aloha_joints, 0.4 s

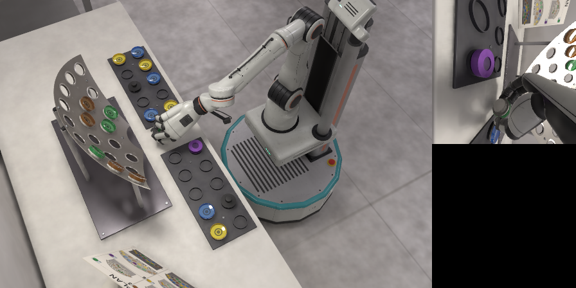R joints -13 -13 117 -62 40 -13, 611 -22 893, 33 -70 -63, 88 48 -7, 33, tips 22 39 176, 34 105 179, 8 81 173, -14 61 79, -31 59 72. Torso joints 203. Base. Camera 887 903 2254, -26 -47 -84, -88 48 0
[-0.228, -0.229, 2.046, -1.080, 0.703, -0.228, 0.24, 0.022, 0.039, 0.176, 0.034, 0.105, 0.179, 0.008, 0.081, 0.173, -0.014, 0.061, 0.079, -0.031, 0.059, 0.072, 0.203, 0.000, 0.000, 0.000]

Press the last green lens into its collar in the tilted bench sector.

[-0.229, -0.229, 2.055, -1.093, 0.694, -0.207, 0.13, 0.029, 0.072, 0.165, 0.030, 0.072, 0.169, 0.008, 0.081, 0.173, -0.014, 0.061, 0.079, -0.030, 0.059, 0.072, 0.203, 0.000, 0.000, 0.000]
